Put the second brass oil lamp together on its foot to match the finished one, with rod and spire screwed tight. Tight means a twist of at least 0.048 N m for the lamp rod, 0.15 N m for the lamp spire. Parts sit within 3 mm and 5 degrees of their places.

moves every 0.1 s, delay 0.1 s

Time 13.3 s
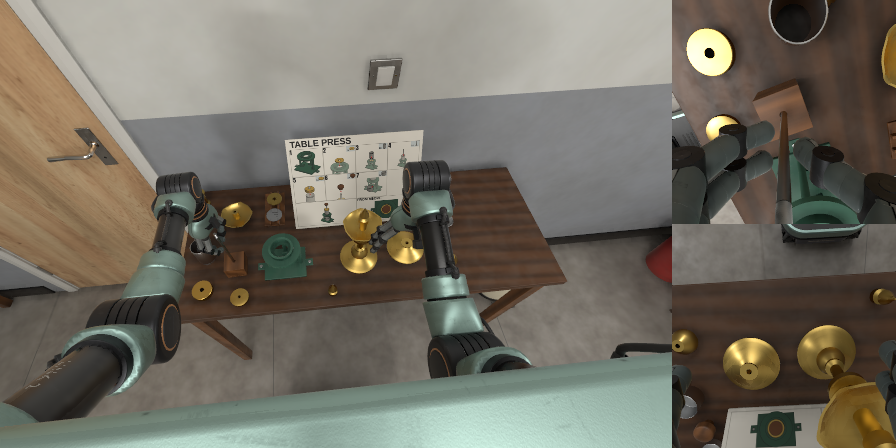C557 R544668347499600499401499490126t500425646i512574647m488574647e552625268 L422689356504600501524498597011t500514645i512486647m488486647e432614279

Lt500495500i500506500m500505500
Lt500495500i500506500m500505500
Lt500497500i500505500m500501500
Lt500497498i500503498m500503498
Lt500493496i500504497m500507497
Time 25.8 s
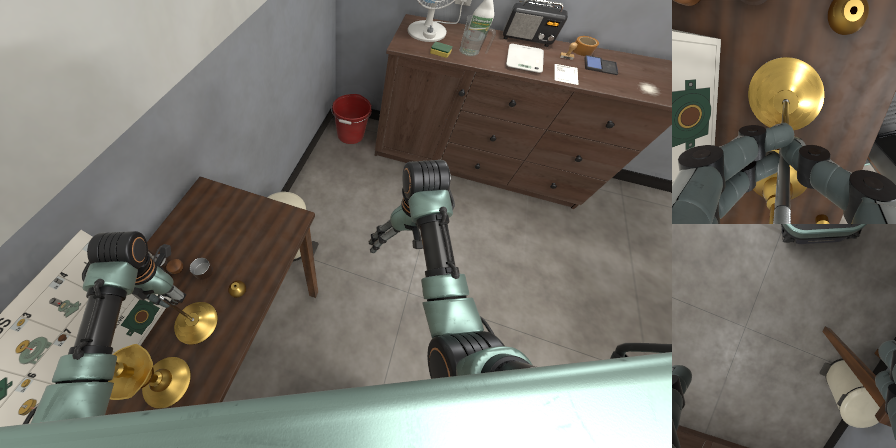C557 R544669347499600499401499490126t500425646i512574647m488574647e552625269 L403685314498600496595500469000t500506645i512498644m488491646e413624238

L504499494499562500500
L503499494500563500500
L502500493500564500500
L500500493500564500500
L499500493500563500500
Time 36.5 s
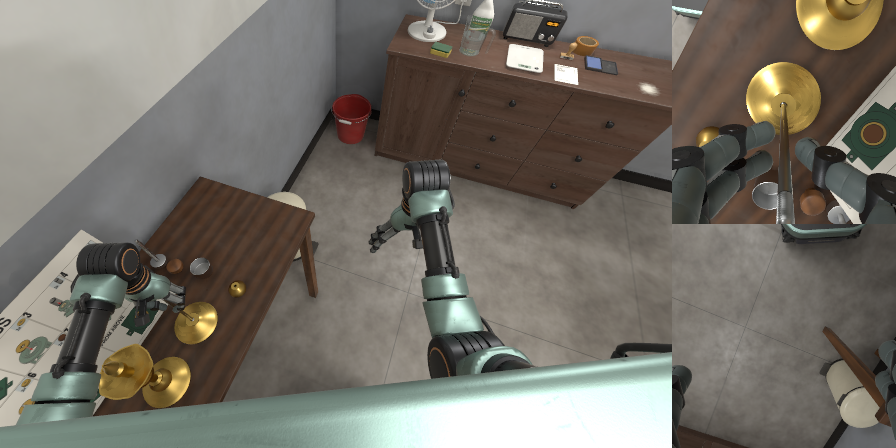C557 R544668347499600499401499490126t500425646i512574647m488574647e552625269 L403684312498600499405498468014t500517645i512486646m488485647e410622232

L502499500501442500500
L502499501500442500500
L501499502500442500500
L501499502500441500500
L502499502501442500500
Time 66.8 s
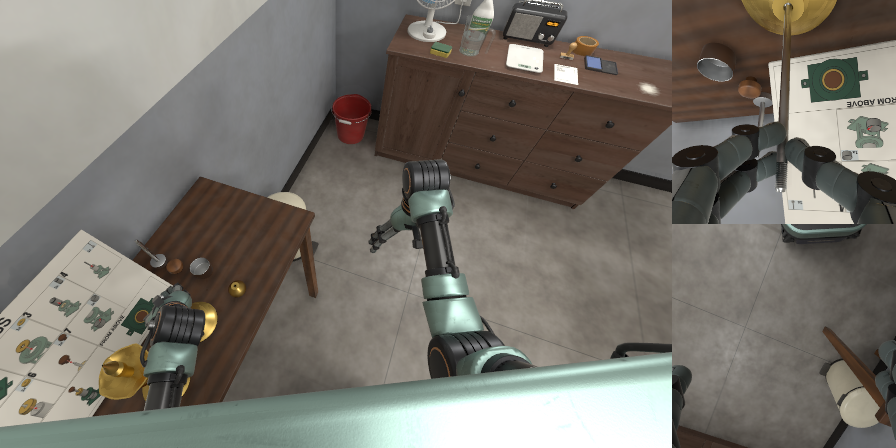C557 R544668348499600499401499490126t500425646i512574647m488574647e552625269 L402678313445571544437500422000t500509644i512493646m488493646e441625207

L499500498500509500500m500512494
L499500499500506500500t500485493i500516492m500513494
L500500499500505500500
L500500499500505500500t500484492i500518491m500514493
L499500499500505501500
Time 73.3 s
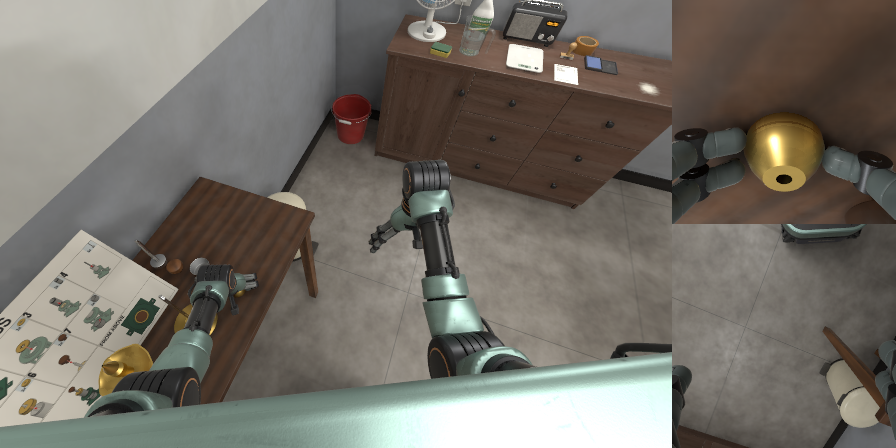C557 R544669347499600499401499490126t500425646i512574647m488574647e551625269 L427727339489596527405498468046t500532634i512469633m488469634e440626256

L499502497i500496500m500500497
Lt500504500i500497500m500503498
Lt500494498i500504499m500511496
Lt500486495i500510498m500514495
L500501497t500483494i500513497m500515494
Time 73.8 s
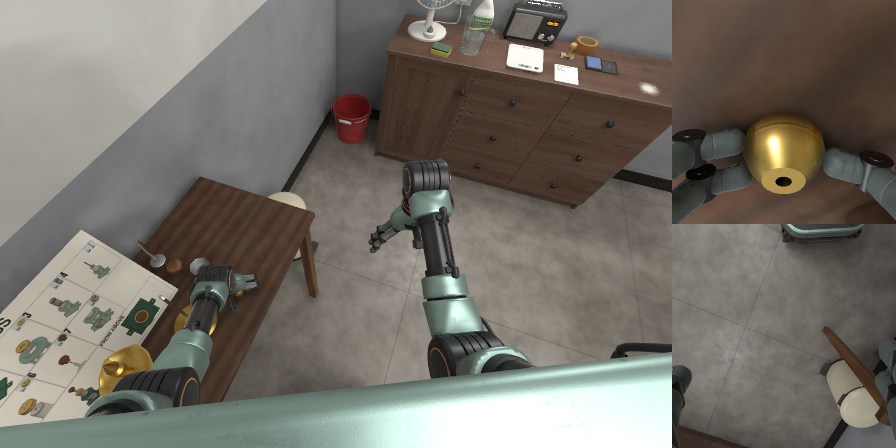C557 R544668347499600499401499490126t500425646i512574647m488574647e552625269 L427727339489596527405498468042t500531631i512470631m488474631e440626256

Li500510497m500515494
Lt500483491i500513495m500519493
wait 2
Li500512495
L500500497
L500495496
L500488497
L499480500
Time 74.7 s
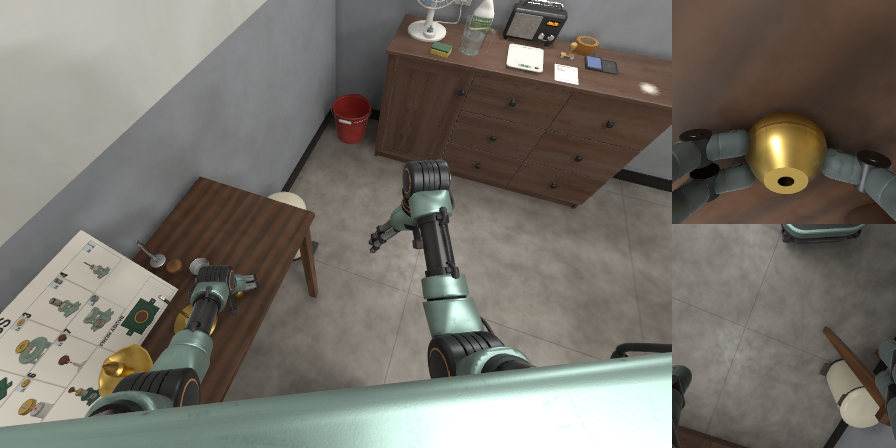C557 R544669347499600499401499490126t500425646i512574647m488574647e552625269 L427727338489596526405498468040t500531631i512473630m488475631e440626255

L499475501
L500477499
L501480499
L501489499
hold
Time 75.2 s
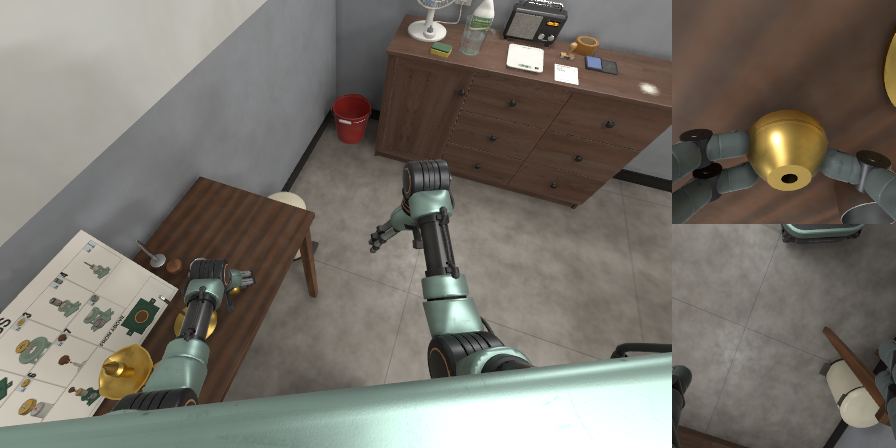C557 R544668347499600499401499490126t500425646i512574647m488574647e552625269 L427717338489596527405498468039t500531631i512473630m488477631e441628249

L500498500
hold
hold
L499496498
L493485497500499501500
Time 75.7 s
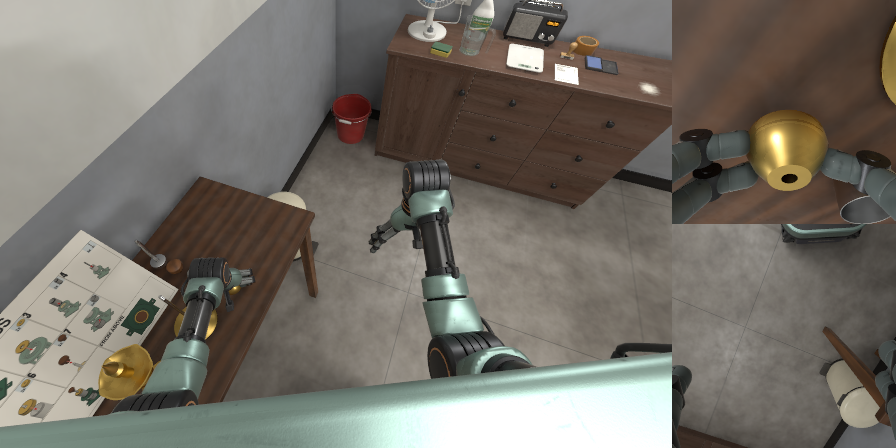C557 R544668347499600499401499490126t500425646i512574647m488574647e552625268 L427717338489596527405498468039t500531631i512473630m488477631e441628249

L485471495500498501500
L479458492500497501500
L477452489499496501500
L477447489499495502500
L480445489499494502500
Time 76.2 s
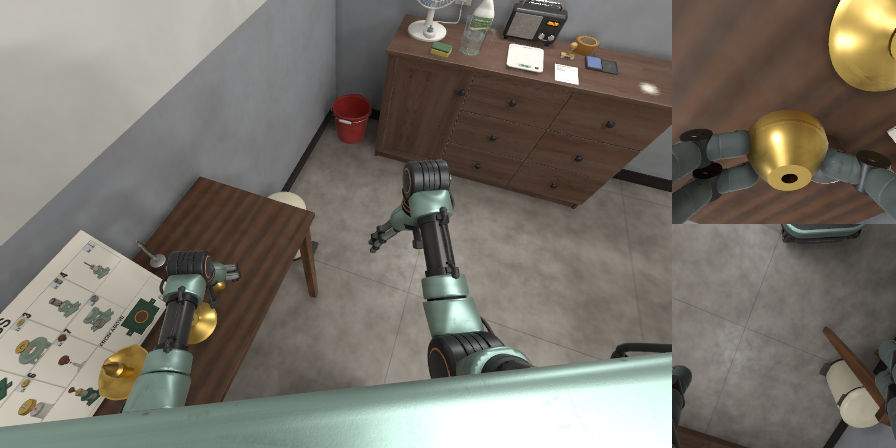C557 R544668347499600499401499490126t500425646i512574647m488574647e552625269 L419702335486596526407496464039t500531631i512473630m488477631e436629241

L483445487500494501500
L484445484500495501500i500511497
L484446480499496501500
L484449476499496501500
L483460472499496501500
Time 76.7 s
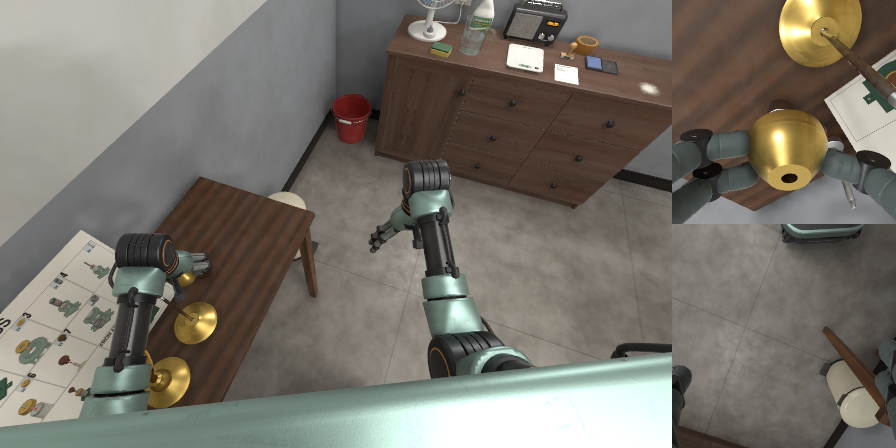C557 R544669347499600499401499490126t500425646i512574647m488574647e552625269 L409674328482595524410494456039t500531631i512473630m488477631e424627234

L485475470
L489488474m500517491
L493497481500499500500
L496501489
L499500495
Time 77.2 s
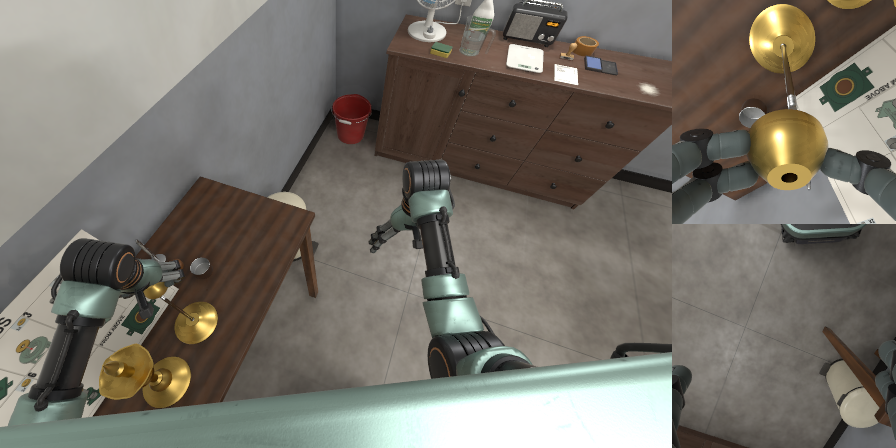C557 R544668347499600499401499490126t500425646i512574647m488574647e552625269 L403663316480595523412493453039t500531631i512473630m488477631e408620223

L500498498
hold
hold
hold
hold
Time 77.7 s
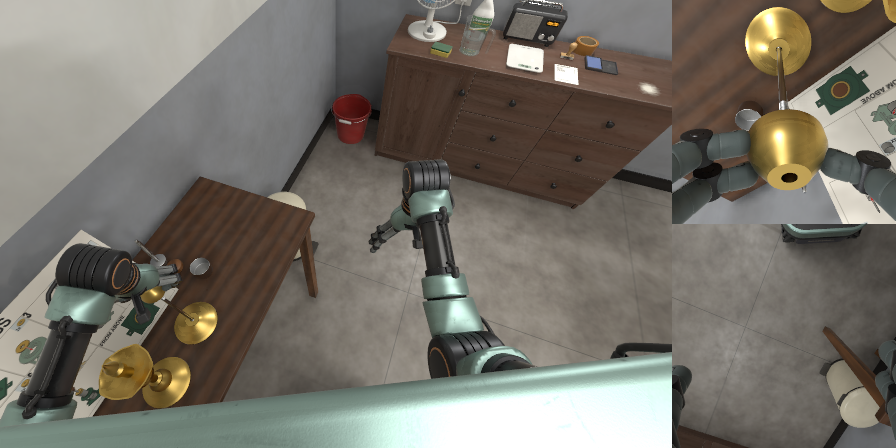C557 R544668347499600499401499490126t500425646i512574647m488574647e552625269 L402664314480595523412493452039t500531631i512473630m488477631e406619222

hold
L502498499
hold
L502498499
hold
hold
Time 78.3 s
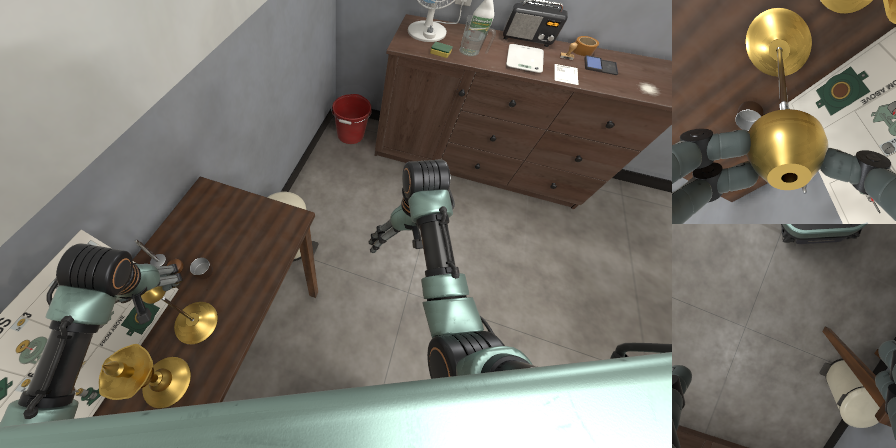C557 R544668347499600499401499490126t500425646i512574647m488574647e552625269 L402664314480595522412493452039t500531631i512473630m488477631e406620222

L500506499
L500513500499500500500i500510497m500517490
L500514499
L501509500
L501504499
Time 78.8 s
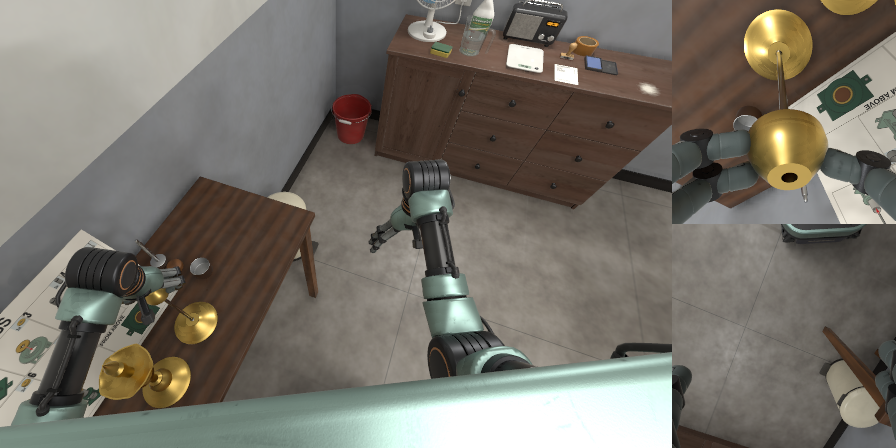C557 R544668347499600499401499490126t500425646i512574647m488574647e552625269 L402668315480596522412493452039t500531631i512473630m488477631e409621222

hold
hold
L501498498i500512495m500516493
L501500498
L501502498
L501503498
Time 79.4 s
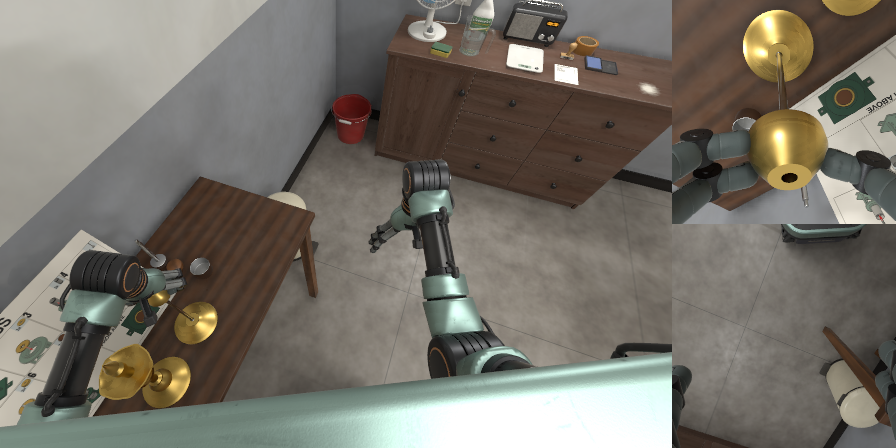C557 R544668347499600499401499490126t500425646i512574647m488574647e552625269 L402670315480596522412492452039t500531631i512473630m488477632e410621222

L502503498
L502503498
L501503498
L501501498
hold
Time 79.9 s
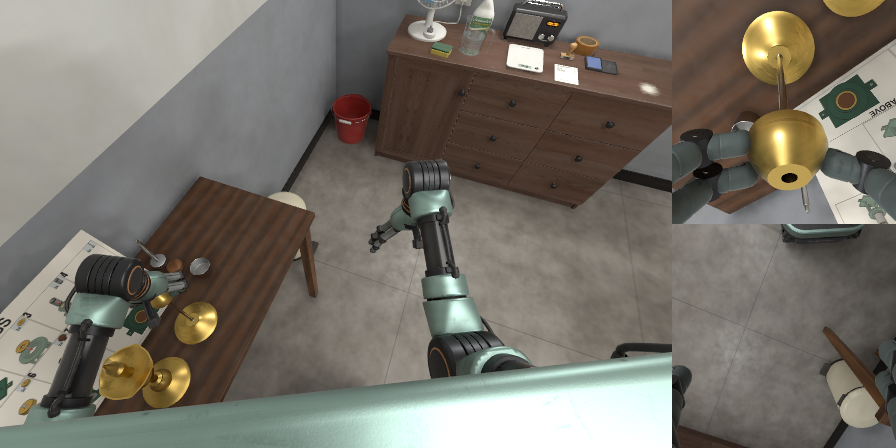C557 R544668347499600499401499490126t500425646i512574647m488574647e552625269 L402673314480596522412492452039t500531631i512473630m488477632e411622221

hold
L502506498502500501500
L502515499504500502500
L501522499504500502500
L500527498503500502500
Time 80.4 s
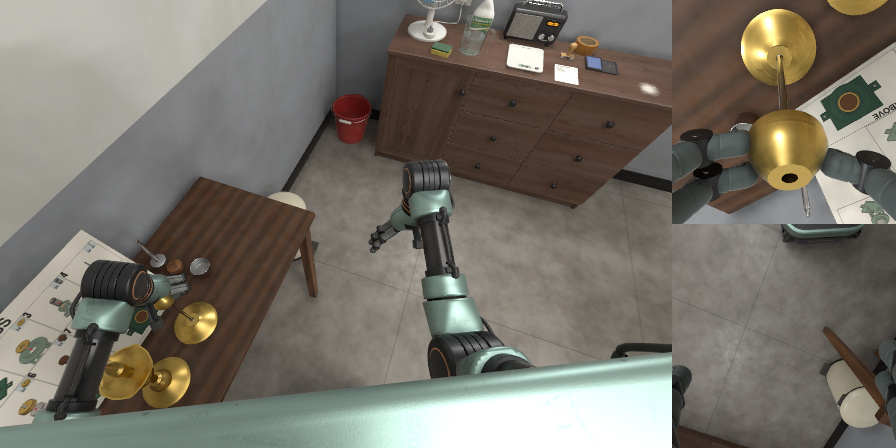C557 R544668347499600499401499490126t500425646i512574647m488574647e552625269 L402676315479595524412493452039t500531631i512473630m488477631e413623220

L500539498
L502549497
L501548500t500484496i500507498m500512495
L500537501t500493500i500506500m500507499
L501532499t500494500i500506500m500506500
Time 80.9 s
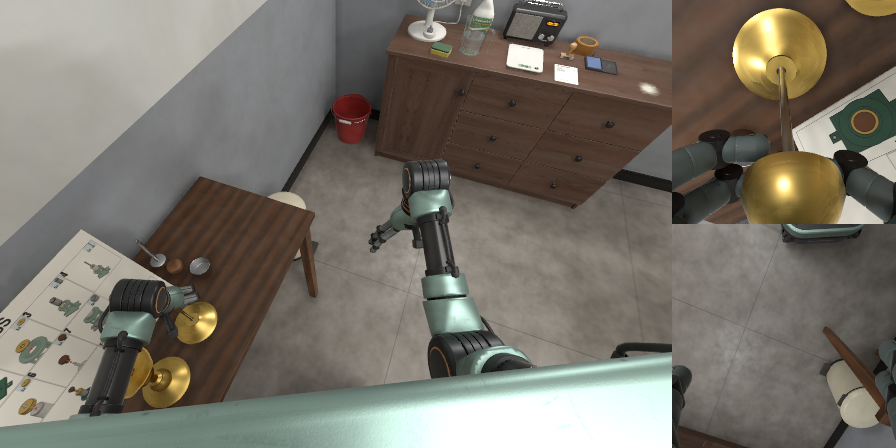C557 R544669348499600499401499490126t500425646i512574647m488574647e552625269 L402693315477594526413492452010t500515623i512484626m488491625e421625220

L502531498t500493499i500506500m500507500
L503533499t500492497i500507499m500508498
L503532500t500491497i500507499m500508498
L504526500t500490497i500507499m500508498
L503522499t500489496i500508498
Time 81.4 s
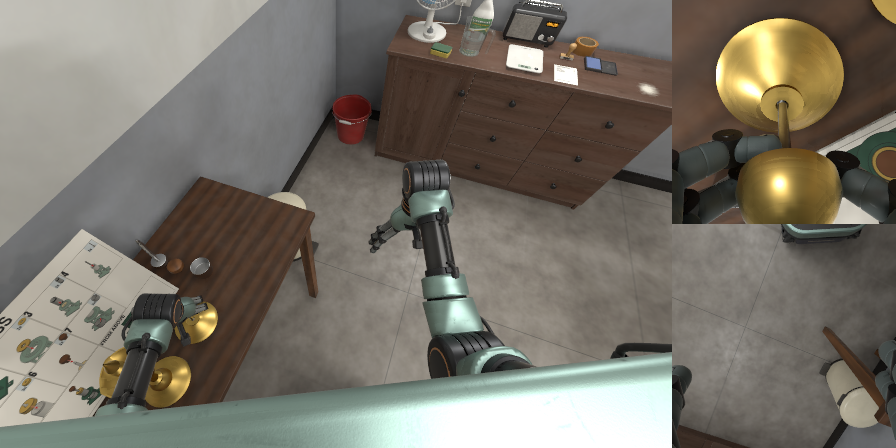C557 R544668348499600499401499490126t500425646i512574647m488574647e552625270 L401710316477594527412492452000t500511625i512490626m488498626e425627225

L503516498m500506498
L503512498t500488494
hold
L503506496
Li500508498
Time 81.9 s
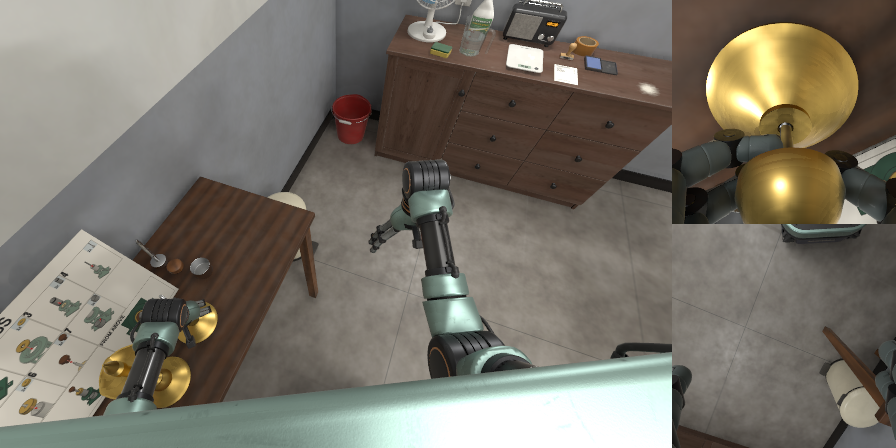C557 R544668348499600499401499490126t500425646i512574647m488574647e552625269 L401717316477593528412492452000t500511626i512491626m488502626e427628228

hold
L504506496t500492496i500506498m500503498
L504506495t500497499i500502500m500501500
L505506493t500501500i500499500m500499500
L505507492t500502500i500498500m500498500
L504505492t500499499i500500499m500500499
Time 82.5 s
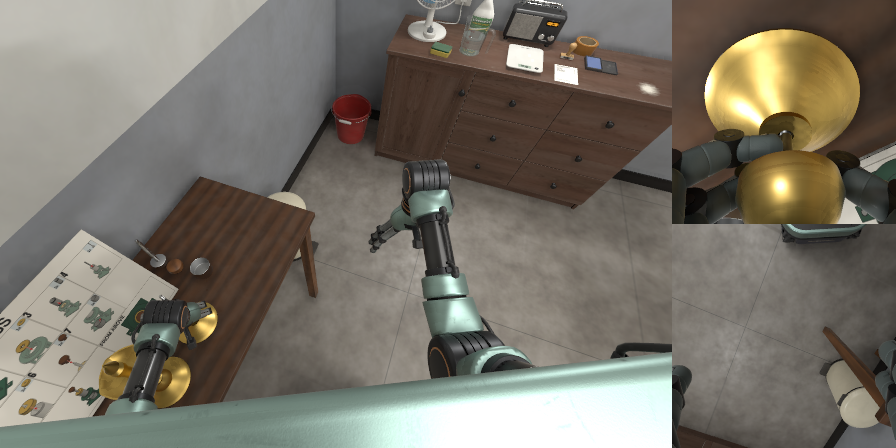C557 R544668347499600499401499490126t500425646i512574647m488574647e552625269 L402718315477594527412492452000t500513627i512491627m488500627e427628227

L503502495t500500499i500498500m500500499
L503502496t500502500i500496500m500497499
L502503496t500513501i500486502m500477501
L501503496t500507502i500490504m500482502
L500503497t500514503i500480506m500476501
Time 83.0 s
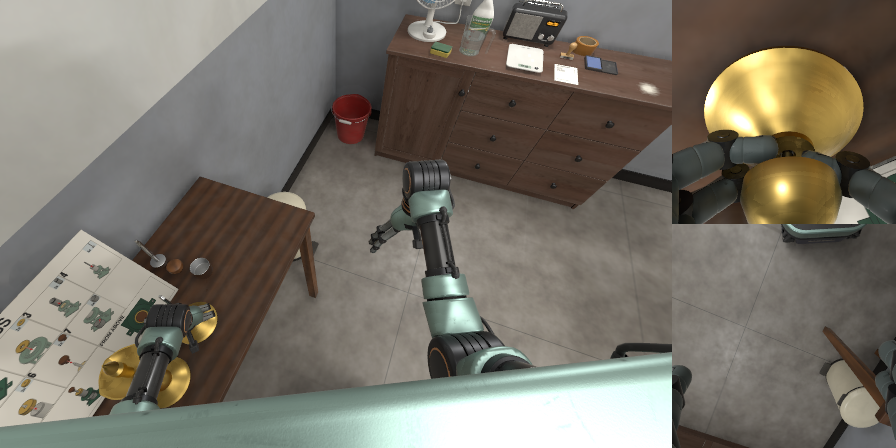C557 R544668347499600499401499490126t500425646i512574647m488574647e552625269 L402721314477594527413493452016t500520627i512486625m488488628e428628227

L500504498t500509503i500485506m500485501
L499505498t500519502i500475506m500487501
L499505497t500515503i500484503m500499501
L498505497t500522507i500483505m500497502
Lt500516506i500501501
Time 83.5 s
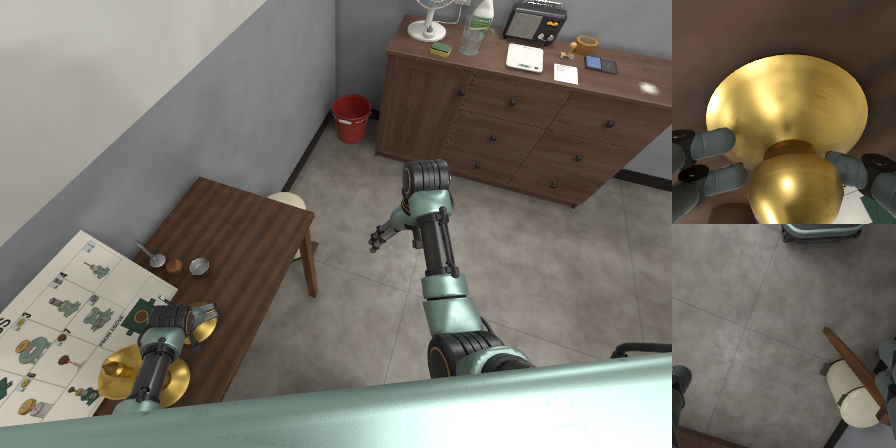C557 R543669348499600499401499490126t500425646i512574647m488574647e551625269 L402722314477594527413492452053t500536629i512462631m488470630e428628228

Lt500505503i500503502
Lt500494501i500502504m500496503
L499501499t500490500i500502505m500497503
L498500498t500493501i500501508m500496505
L497498498t500497502i500499509m500497504
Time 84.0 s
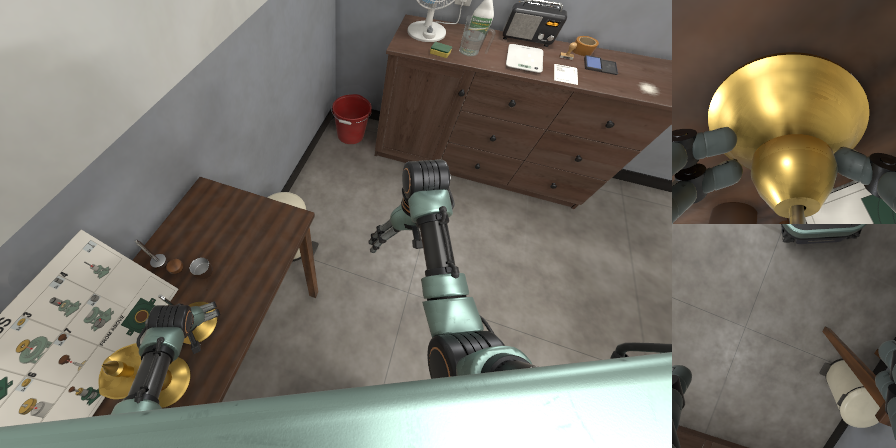C557 R543669348499600499401499490126t500425646i512574647m488574647e551625269 L402721314478594527412493452058t500539634i512463634m488465634e427628228

L496497499t500498502i500498508
Li500498506
Lt500500501i500498504
hold
Lt500501500i500498502
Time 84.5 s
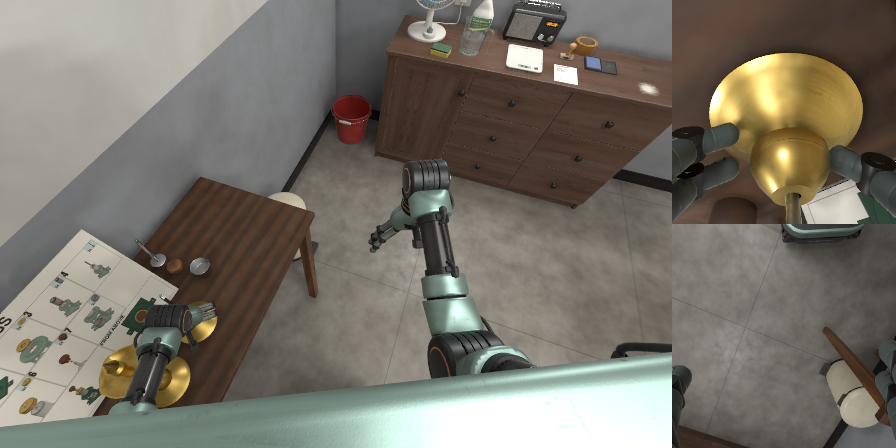C557 R543668348499600499401499490126t500425646i512574647m488574647e551625270 L402720314479594527412494452057t500537636i512463640m488463637e427628228

L498501500
L499494497i500497501
L502487492
L509483482i500500497
L517484471t500498498i500503495m500505495
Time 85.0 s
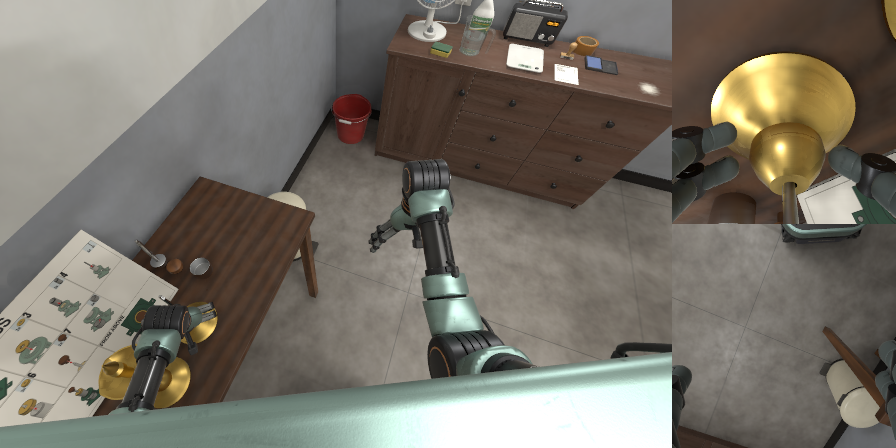C557 R544668347499600499401499490126t500425646i512574647m488574647e552625269 L404717311478594527412493452059t500538636i512461641m488463637e428628224

L529487467500497500500t500496494i500504493m500505493
L539486467500494500500i500504494
L540481465500490500500i500504494
L533476459500488501500t500499498
L521471454500488500500t500499504i500502500m500503500
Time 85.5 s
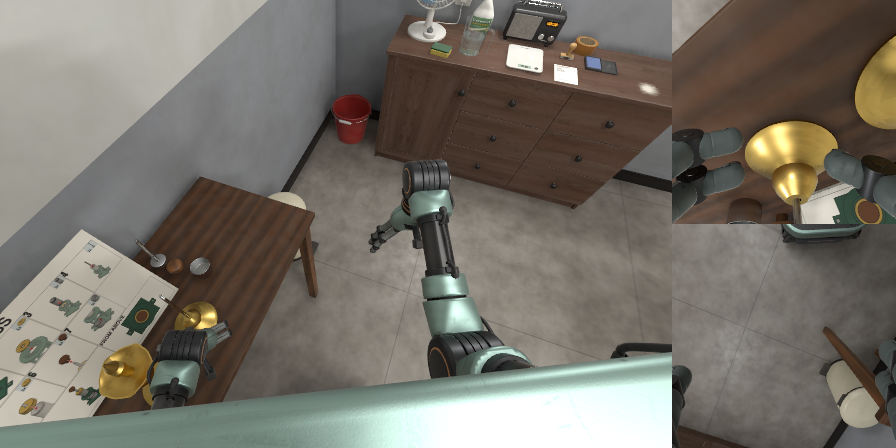C557 R544668348499600499401499490126t500425646i512574647m488574647e552625269 L419708294475594524418493443049t500534630i512467632m488468630e439625207

L508469453500489500500t500501503i500500499m500500501
L498469456500492500500t500499500i500501499m500501500
L493473463500495500500t500500497i500500499m500499500
L493481473500497500500
L495487481t500500499
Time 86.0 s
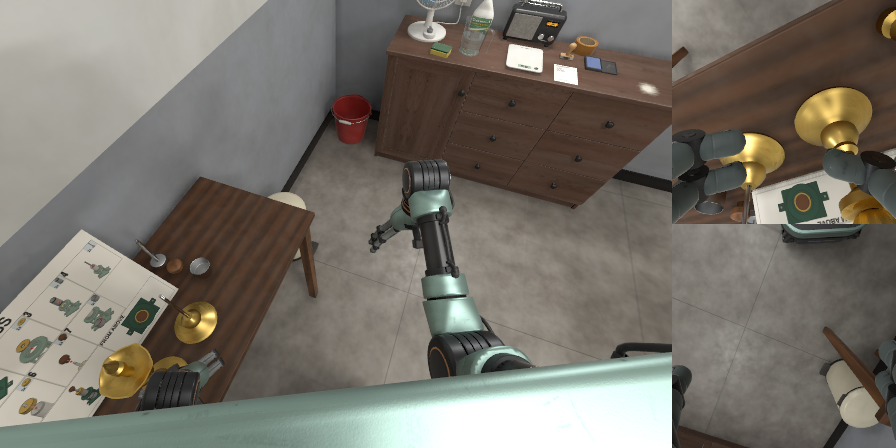C557 R544668348499600499401499490126t500425646i512574647m488574647e552625270 L421694273471594520427493432047t500533630i512469631m488469631e445614186

L498494489
L500498496
hold
hold
L500499499
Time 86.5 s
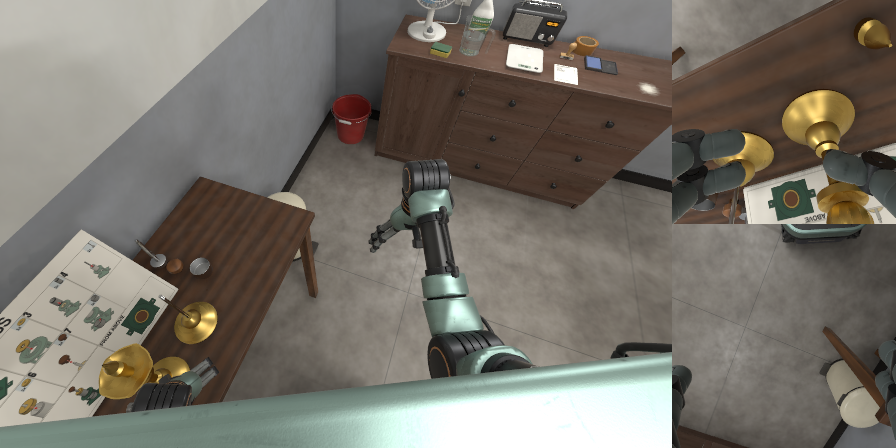C557 R544668348499600499401499490126t500425646i512574647m488574647e552625270 L420691269471594520428492431048t500533630i512468631m488468631e442610181

hold
B498502499
B491506497
B480513494
B469520490
B460527486
B453532484
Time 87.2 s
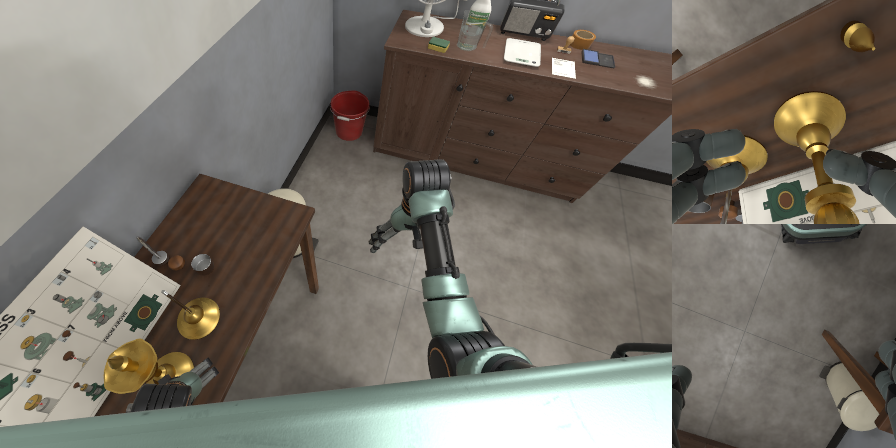C557 R543669346498600498401498490126t500425646i512574647m488574647e550625266 L420691268471594519428492431048t500533630i512468631m488468631e441610178

B449536483
B446538481
B445538481
B445538481
B448536482
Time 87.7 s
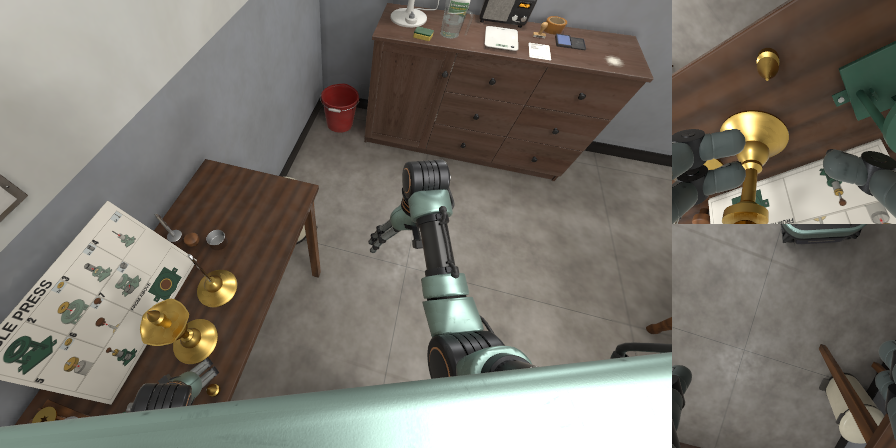C557 R544668348499600499401499490126t500425646i512574647m488574647e552625270 L420691269471594520428492431048t500533630i512468631m488468631e442610181

B452533483
B458528486
B468522489
B479515493
B488508496
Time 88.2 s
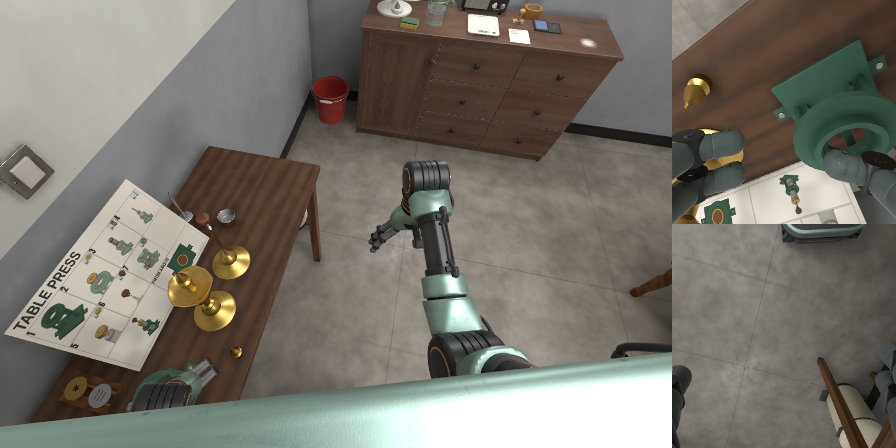C557 R544668349499600500401499490126t500425646i512574647m488574647e553625272 L421691270471594521428493431048t500533630i512468631m488468631e443611184

hold
hold
hold
hold
hold
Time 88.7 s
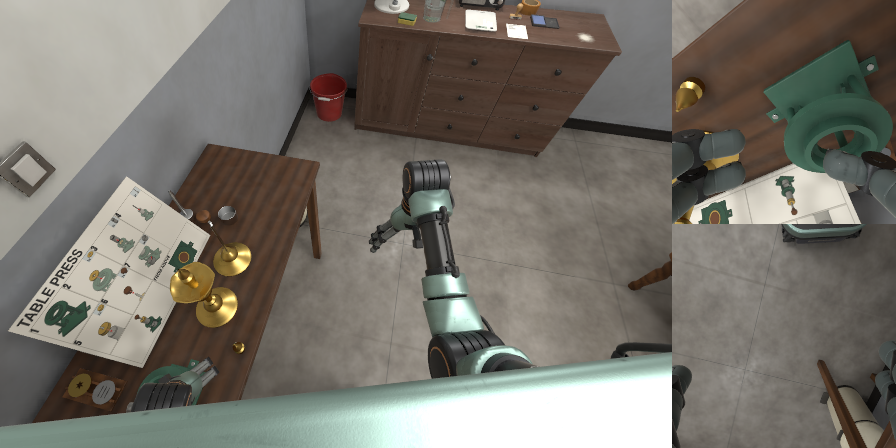C557 R543669348499600499401499490126t500425646i512574647m488574647e551625269 L420691269471594520428492431048t500533630i512468631m488468631e442610180

hold
hold
hold
hold
hold
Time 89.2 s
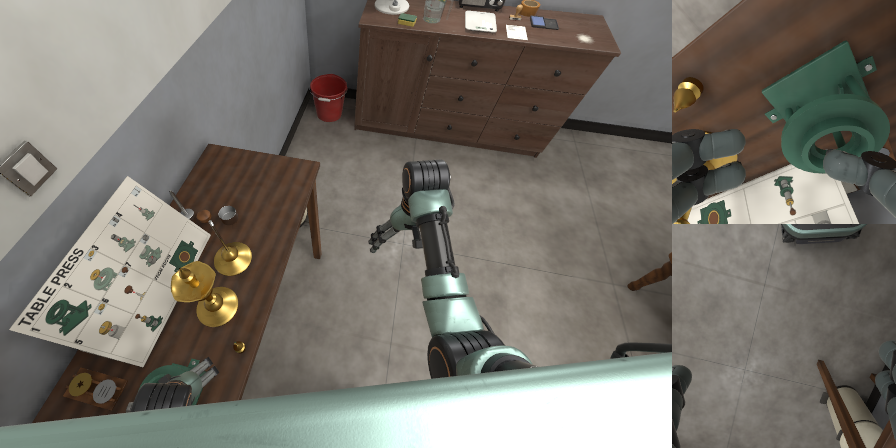C557 R544668348499600499401499490126t500425646i512574647m488574647e552625270 L420691269471594520428493431048t500533630i512468631m488468631e442610181

L490490493501498505500
L478481487502495511500
L463479484503490515500
L452483484504487517500
L446493486505485514500
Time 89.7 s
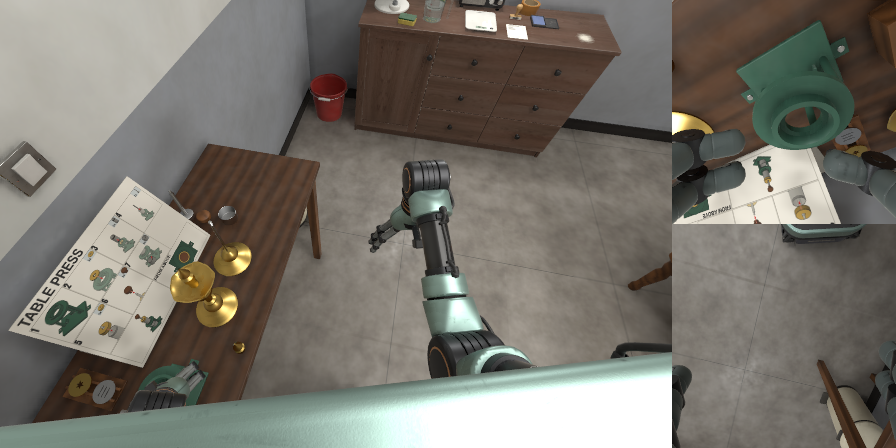C557 R544668348499600499401499490126t500425646i512574647m488574647e551625270 L411685265458589519434485426048t500533630i512468631m488468631e439607178

L445503487505483511500
L444509488506482506500
L443511488506482503500
L443512485506482499500
L444512481506481497500
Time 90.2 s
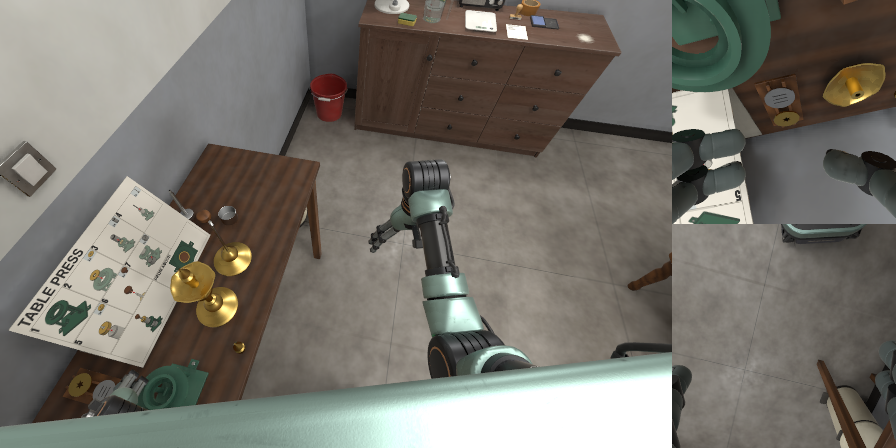C557 R544668348499600499401499490126t500425646i512574647m488574647e552625269 L382686258440579512461484409048t500533630i512468631m488468631e412601181

L447514476506482495500
L450516473505483493500
L452516470504484491500
L451515467503485490500
L451514464502486490500
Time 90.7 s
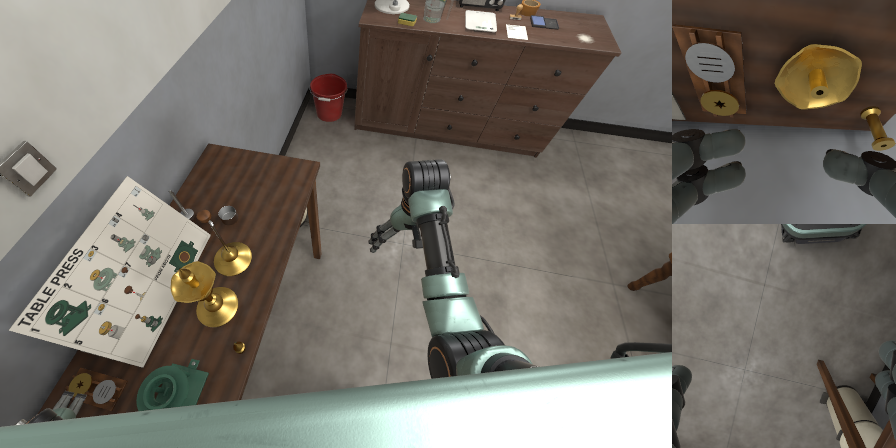C557 R544668348499600499401499490126t500425646i512574647m488574647e552625270 L355695246446584501491496401048t500533630i512468631m488468631e386586191

L455511462502487490500
L458509460501488489500
L460508458500489490500
L465507460500491491500
L472505465501494493500
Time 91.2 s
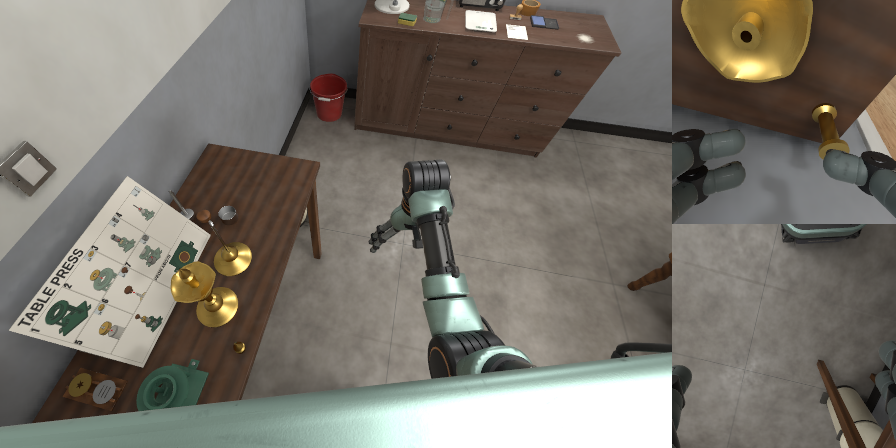C557 R544668348499600499401499490126t500425646i512574647m488574647e552625269 L331702226463593493513497401048t500533630i512468631m488468631e377578198

L480502472501496495500
L488501480500497496500
L496500489
hold
L501499499
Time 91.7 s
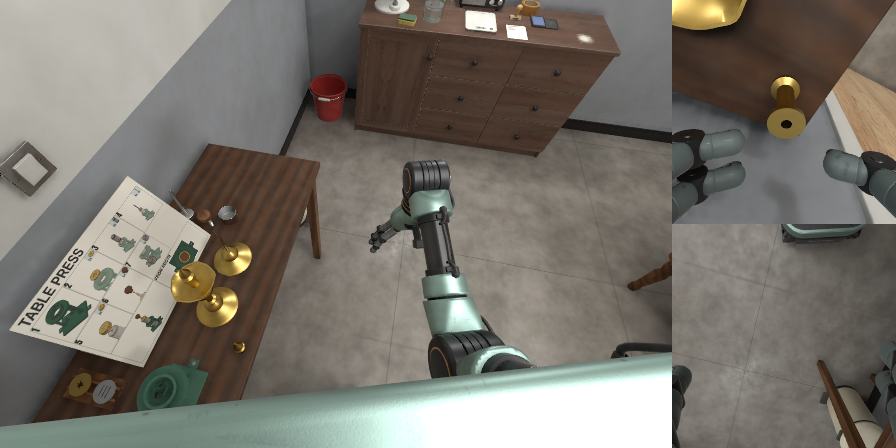C557 R544668348499600499401499490126t500425646i512574647m488574647e552625270 L322704214472596491520497402048t500533630i512468631m488468631e378581199

hold
hold
L503509498t500500501
L504519497t500498500i500502499m500502499
L505524498t500497500i500503500m500503500
